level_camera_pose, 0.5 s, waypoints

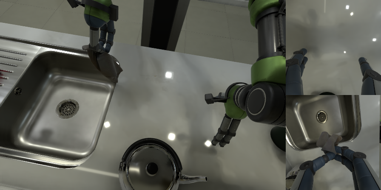R -95 347 368, -6 99 -8, 31 9 95, 0, tips 0 -4 140, 12 8 144, -12 7 144. L 264 465 208, 0 100 0, 17 0 99, 126, tips 0 75 145, 12 -74 147, -12 -74 147. Camera 1410, 6 85 53, 100 -6 0
R476587342494599492531509595000t500500500i500500500m500500500 L566616302500600500517500599126t500500500i500500500m500500500

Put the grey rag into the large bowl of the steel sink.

R443600334487599510563501578000t500517490i500483491m500483491
